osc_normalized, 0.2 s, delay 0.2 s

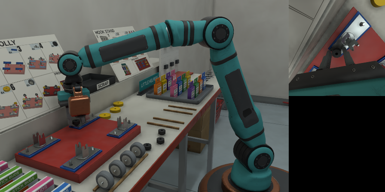R 684 457 56, 0 1 -100, -64 -77 -1, 36. Base. Camera 37 1196 447, 41 -86 -30, -90 -43 -2

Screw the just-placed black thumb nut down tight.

[0.000, 0.000, 0.000, 0.002, 0.001, 0.628, 0.35, 0.000, 0.000, 0.000]
